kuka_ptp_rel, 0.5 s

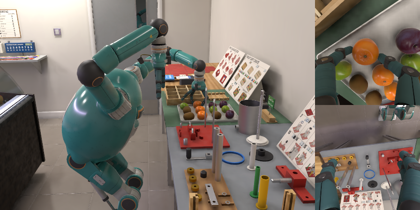R joints 70 135 1 109 144 -112 -55, 288 -350 307, 0 0 -100, 0 100 0, 126, tips 0 -75 146, 12 74 147, -12 74 147. L joints 131 82 -96 111 -74 82 24, 492 249 42, -1 0 -100, 87 -50 -1, 82, tips 0 29 143, 12 -38 149, -12 -103 128. Torso joints 335. Base. Camera 346 -1449 629, -6 94 -33, 100 5 -2

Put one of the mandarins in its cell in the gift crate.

R: PTP_REL {A1 -0.21, A2 0.15, A3 0.25, A4 -0.17, A5 0.10, A6 -0.04, A7 -0.06}
L: PTP_REL {A1 5.88, A2 5.51, A3 1.35, A4 -3.70, A5 4.31, A6 8.48, A7 -7.06}
L: GRIP(67.9)
SET_torso({t1 -0.8})
